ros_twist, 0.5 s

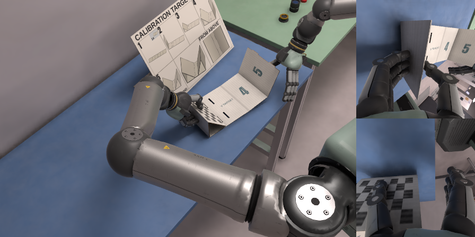R 535 -214 62, -1 55 -84, -100 -1 1, 126, tips 0 -75 145, 23 74 147, 0 74 147, -23 74 147. L 609 81 64, 0 -61 -79, 0 -79 61, 24, tips 0 22 145, 23 -20 147, 0 -20 147, -23 -20 146. Base. Camera -34 549 1020, 53 -33 -78, -58 -81 -6

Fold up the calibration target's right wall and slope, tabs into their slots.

right_twist: {linear: {x: 0.001, y: 0.100, z: 0.051}, angular: {x: -0.12, y: -0.17, z: -0.11}}
right_gripper: {position: 0.126}
right_thumb: {thumb_x: 0.000, thumb_y: -0.002, thumb_z: -0.001}
right_index: {index_x: 0.000, index_y: 0.000, index_z: 0.000}
right_middle: {middle_x: 0.000, middle_y: 0.000, middle_z: 0.000}
right_ring: {ring_x: 0.000, ring_y: 0.000, ring_z: 0.000}
left_twist: {linear: {x: 0.000, y: 0.000, z: 0.000}, angular: {x: 0.00, y: 0.00, z: 0.00}}
left_gripper: {position: 0.009}
left_thumb: {thumb_x: 0.000, thumb_y: 0.000, thumb_z: 0.000}
left_index: {index_x: 0.000, index_y: 0.000, index_z: 0.000}
left_middle: {middle_x: 0.000, middle_y: 0.000, middle_z: 0.000}
left_ring: {ring_x: 0.000, ring_y: 0.000, ring_z: 0.000}
cmd_vel: {linear: {x: 0.000, y: 0.000}, angular: {z: 0.000}}
